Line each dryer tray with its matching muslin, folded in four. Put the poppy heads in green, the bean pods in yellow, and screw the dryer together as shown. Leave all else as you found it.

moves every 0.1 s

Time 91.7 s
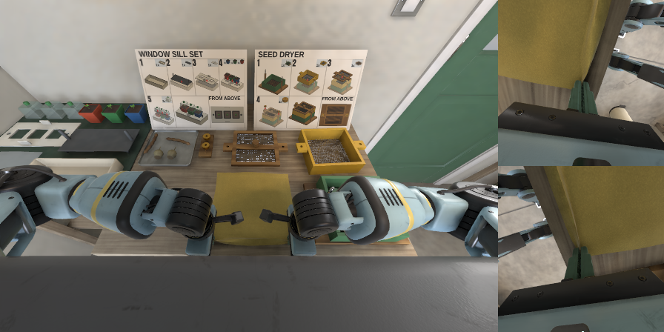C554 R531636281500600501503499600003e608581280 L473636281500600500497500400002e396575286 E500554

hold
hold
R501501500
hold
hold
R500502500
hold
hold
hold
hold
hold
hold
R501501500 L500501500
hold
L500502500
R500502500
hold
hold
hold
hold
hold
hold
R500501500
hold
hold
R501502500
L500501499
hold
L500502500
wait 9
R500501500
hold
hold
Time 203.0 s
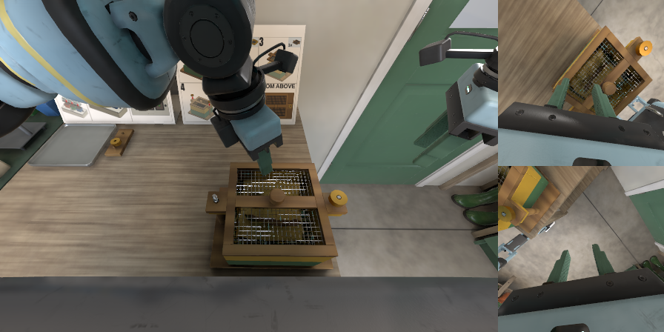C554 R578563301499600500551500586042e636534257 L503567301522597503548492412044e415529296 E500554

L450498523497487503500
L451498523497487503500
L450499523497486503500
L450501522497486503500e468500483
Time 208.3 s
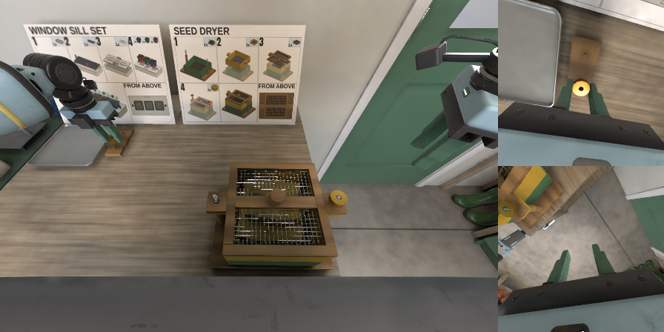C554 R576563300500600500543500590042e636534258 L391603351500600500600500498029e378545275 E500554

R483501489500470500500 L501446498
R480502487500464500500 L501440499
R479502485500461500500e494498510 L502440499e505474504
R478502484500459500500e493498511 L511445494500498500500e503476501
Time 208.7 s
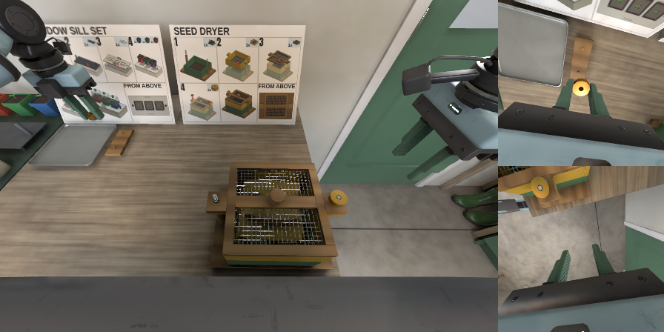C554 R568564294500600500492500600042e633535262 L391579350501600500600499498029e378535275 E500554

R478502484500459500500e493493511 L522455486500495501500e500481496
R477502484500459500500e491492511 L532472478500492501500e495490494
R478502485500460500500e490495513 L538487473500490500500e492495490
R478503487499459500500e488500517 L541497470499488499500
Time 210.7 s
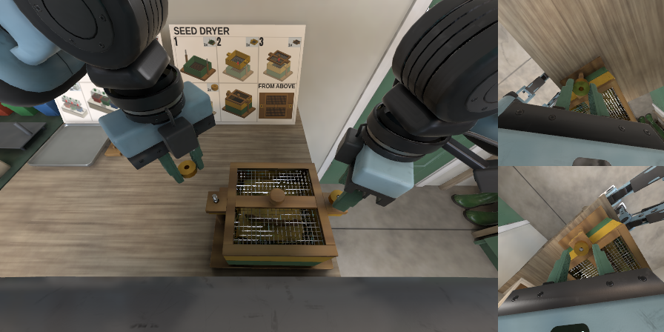C554 R541571285500600500454500411042e615535282 L477563290500600500571500570029e401519288 E500554

R500500500 L525505482500494500500
L514510490500496499500
L505512497e504502502
L500513500
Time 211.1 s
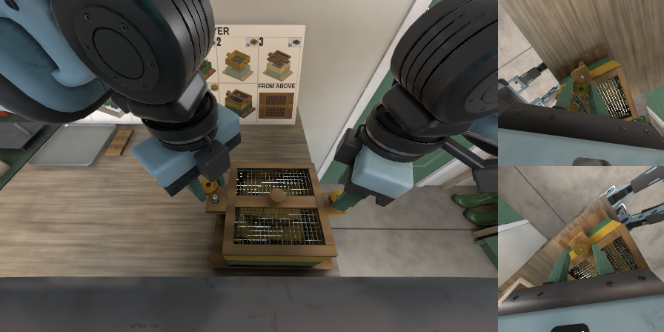C554 R541571285500600500455500411042e615535282 L484567285500600500567500574029e407518291 E500554

L500512500
L500508500
hold
hold
hold
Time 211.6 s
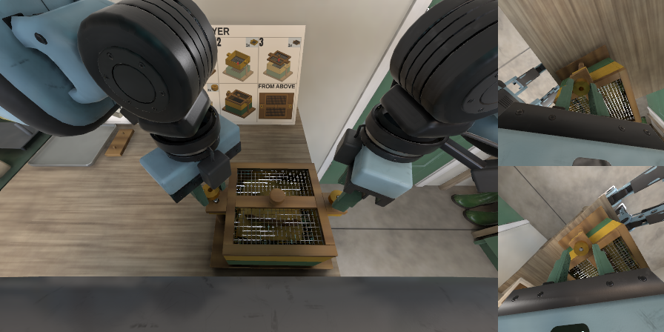C554 R541571285500600500455500411042e615535282 L484571285500600500567500574029e407520291 E500554

hold
R500501500
R500504500 L501500501
R500506500 L501501501
R500506500 L501502500
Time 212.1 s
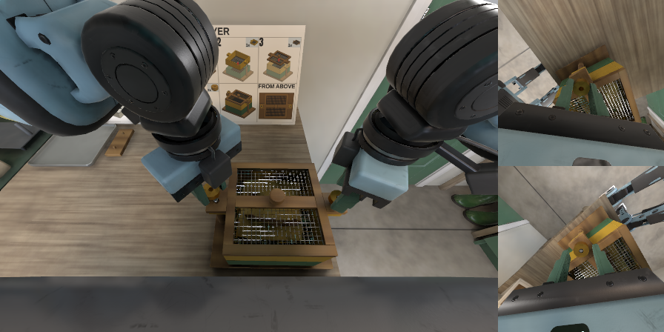C554 R541573285500600500455500411042e615536282 L485571285500600500567500574029e407520291 E500554

R500506500 L501502500
R500506500 L501502500
R500505500 L501503500
R500503500 L500505500
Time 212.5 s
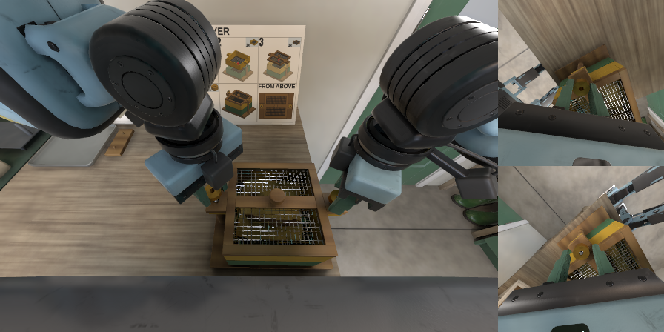C554 R541575285500600500455500411042e616538282 L485572285500600500567500574029e408520292 E500554

R500503500 L500506500
R500503500 L500506500
R500503500 L500506500
R500503500 L499505500
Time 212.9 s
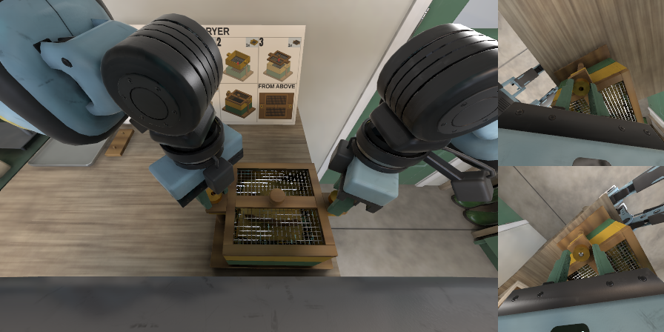C554 R541576285500600500455500411042e616538282 L485575285500600500567500574029e408522292 E500554

R500503500 L499505500
R500502500 L500504501
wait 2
R500500500
hold
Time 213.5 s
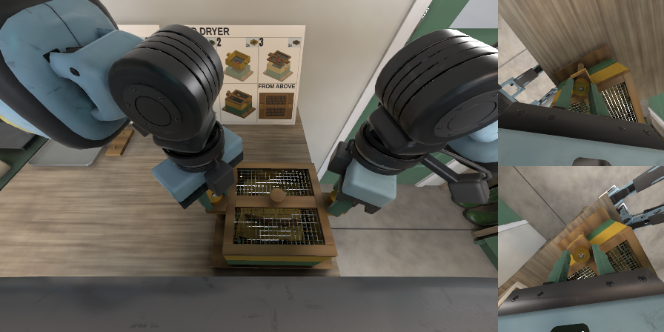C554 R541577285500600500455500411042e616539282 L485576285500600500567500574029e408523292 E500554

R500500500500500500460
R500500500500500500460
R500500500500500500462
hold
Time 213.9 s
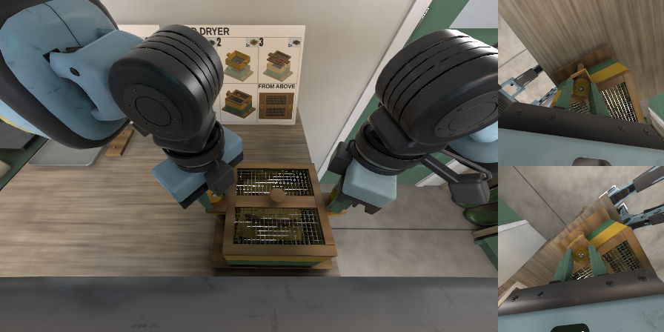C554 R541577285500600500455500411028e616539282 L485576285500600500567500574029e408523292 E500554

R500500500500512500500e501495499 L499500500500512500500
R500500500500534500500 L500500501500534500500
R500500500500549500500 L500500501500550501500e502509503
R500500500500554500500 L500500501500555501500
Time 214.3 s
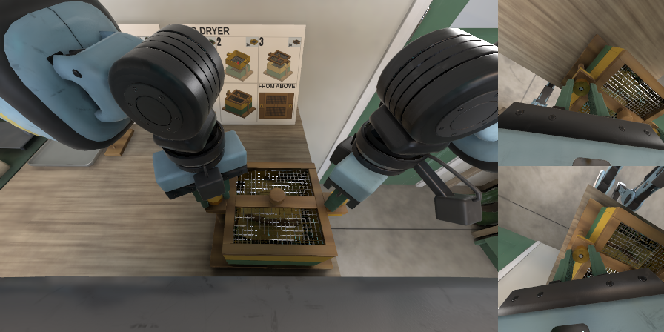C554 R541577284500600500416500445028e617537281 L485576285500600500595500530029e408525293 E500554

R500500500500555500500 L501500501500555500500e500508502
R501500500500556500500e500492498 L501500501500555500500
R501500500500555500500 L501500501500555500500
R501500500500555500500 L501500501500555500500
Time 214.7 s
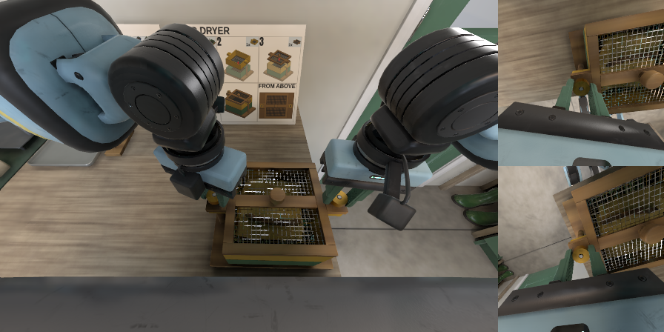C554 R541576284500600500403500524028e617534280 L485576285500600500587500451029e409529294 E500554

R500500500500555499500e499491500 L502499500500555500500
R500500500500555499500 L502499500500555500500e503507502
R500500500500555500500 L502499500500555500500
R500499500500555500500 L502499499500555500500
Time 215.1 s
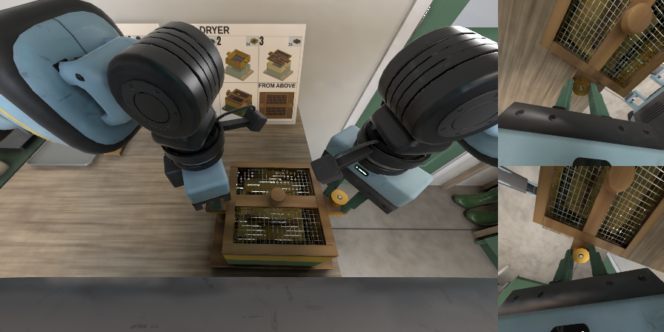C554 R541576284500600500452500588028e617530279 L484576285500600500524500403029e409532294 E500554

R500499500500554500500e499492498 L502499499500555500500e502505501
R500499500500555500500 L502499499500555499500
R500499500500555500500e501492498 L502499499500555499500
R500499500500554500500 L502499499500555500500e501494500
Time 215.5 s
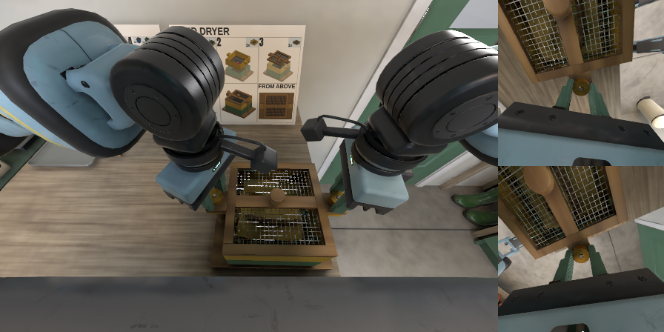C554 R541577284500600500531500595028e617528279 L484576286500600500445500416029e410536295 E500554

R500499500500555500500 L502499499500555500500
R500499500500555500500e501491497 L502499498500555500500e501499500
R500499500500555500500 L502499498500555500500
R500499500500555500500 L501499498499555500500e502505501
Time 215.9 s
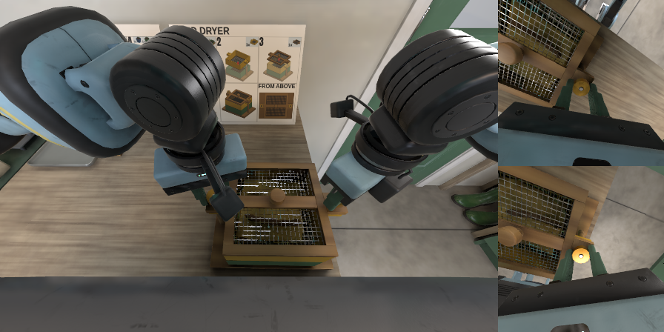C554 R541577285500600500590500543028e618524278 L485576286500600501402500482029e410536295 E500554

R500499500500555500500 L501499499499555500500e498493499
R500499500500555500500 L501499499499556500500
R500499500500555500500 L500499499500555500500e499500500
R500499500500555500500e499491497 L500499499500555500500
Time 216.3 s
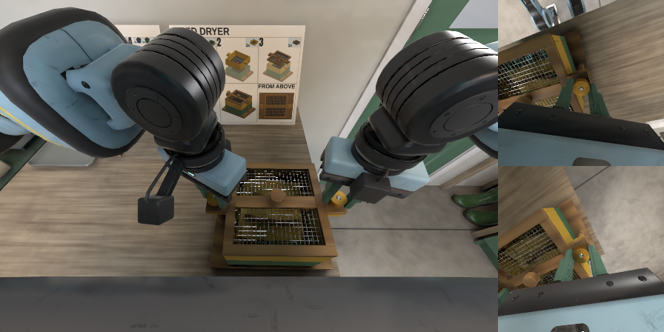C554 R541577285500600500593500463028e617522277 L485577286500600500420500560029e409535295 E500554

R500499500501555500500 L500499499500555500500
R500499500500555500500 L500498499500554500500
R500499500500543500514e499493498 L500499500500543500514
R500499500500522500511 L500498500500522500510
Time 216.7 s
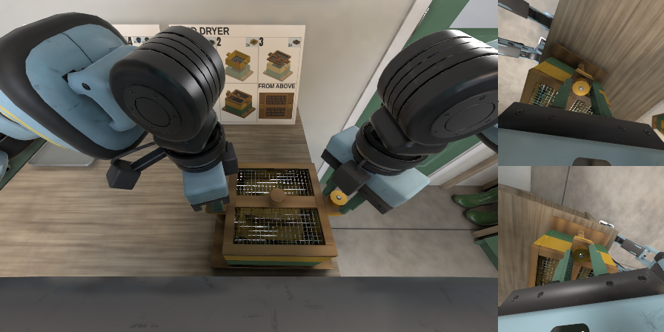C554 R541577285500600500548500412038e617519276 L485576286500600500476500597042e410539295 E500554

R500499500500495500500 L500499499500495500500e499490499
R500500499500467500500 L500500500499467500500e496479497
R501500499500449500500 L500500500499449500500
R500500500500444500500 L500500500500445500500e497488498
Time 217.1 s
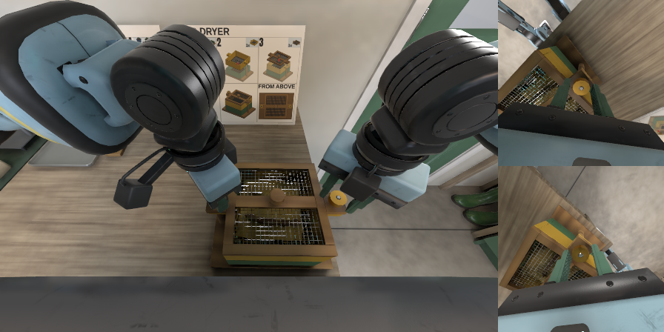C554 R541577285500600500585500447039e618520277 L485576285500600500432500573039e409533295 E500554

R500500500500444500500 L500501500500444500500
R500500500500444500500e500506502 L500500500500444500500e499489499
R500501500500444500500 L500500500500444500500
R500500500500445500500 L500499500500444500500
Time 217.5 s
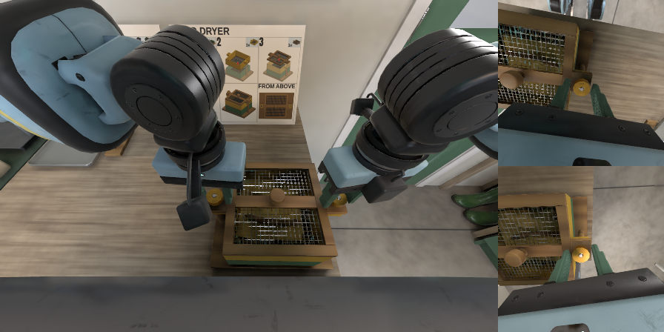C554 R541577285500600500596500528039e618523278 L485576285500600500400500498039e409529294 E500554

R500500500500445500500e499506502 L500500500500444500500e499489498
R499500500500444500500 L500500500500445500500
R499500500500445500500 L500500499500446500500
R500500500500446500500e499506502 L500500499500446500500
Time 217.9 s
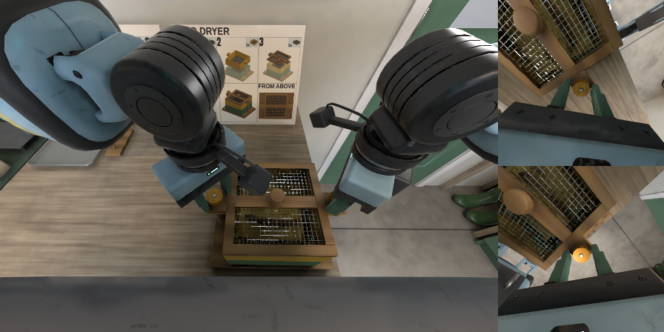C554 R540577284500600499545501589039e617527279 L485576285500600500433500425039e408525293 E500554

R500500500500446500500 L500500500500446500500
R500500500501445500500 L500499500500445500500
R500500500500444500500e500507502 L500500500499444500500
R500500500500444500500 L500500501499444500500
